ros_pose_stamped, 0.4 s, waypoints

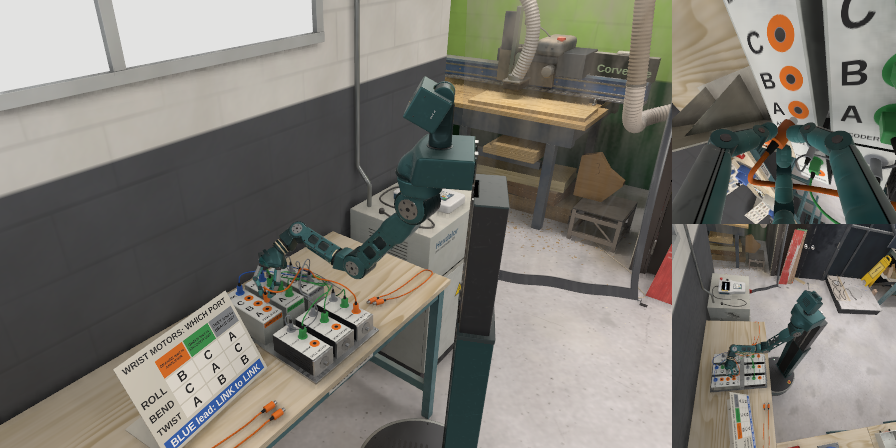R 589 -41 173, 8 54 -84, -93 -27 -27, 16, tips 0 -18 153, 11 6 150, -16 9 152. Base. Camera -25 1326 1252, 22 -85 -48, -97 -24 -2
pose: {position: {x: 0.5892, y: -0.0407, z: 0.1731}, orientation: {x: -0.787, y: 0.547, z: 0.127, w: 0.257}}
gripper: {position: 0.0160}
thumb: {thumb_x: 0.0000, thumb_y: -0.0177, thumb_z: 0.1527}
index: {index_x: 0.0106, index_y: 0.0061, index_z: 0.1502}
middle: {middle_x: -0.0164, middle_y: 0.0095, middle_z: 0.1524}
base: {forward: 0.0000, left: 0.0000, turn_left: 0.000}

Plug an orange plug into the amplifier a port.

pose: {position: {x: 0.5884, y: -0.0405, z: 0.1631}, orientation: {x: -0.787, y: 0.547, z: 0.126, w: 0.257}}
gripper: {position: 0.0006}
thumb: {thumb_x: 0.0000, thumb_y: -0.0134, thumb_z: 0.1507}
index: {index_x: 0.0108, index_y: 0.0065, index_z: 0.1503}
middle: {middle_x: -0.0120, middle_y: 0.0073, middle_z: 0.1502}
base: {forward: 0.0001, left: 0.0000, turn_left: 0.000}
